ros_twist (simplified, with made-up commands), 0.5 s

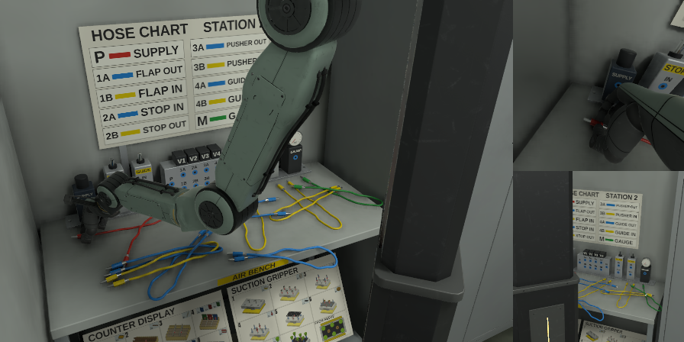R 713 -165 0, 32 23 -92, 59 -81 0, 0, tips 23 43 128, 26 68 131, 8 52 79, -13 49 70. Base. Camera -57 642 733, 28 -84 -46, -95 -32 0

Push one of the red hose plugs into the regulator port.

twist: {linear: {x: -0.010, y: -0.006, z: 0.084}, angular: {x: 0.08, y: 0.09, z: -0.41}}
gripper: {position: 0.000}
thumb: {thumb_x: 0.002, thumb_y: 0.006, thumb_z: -0.004}
index: {index_x: 0.000, index_y: -0.004, index_z: -0.004}
middle: {middle_x: 0.000, middle_y: 0.002, middle_z: -0.003}
ring: {ring_x: 0.000, ring_y: 0.002, ring_z: -0.004}
cmd_vel: {linear: {x: 0.000, y: 0.000}, angular: {z: 0.000}}
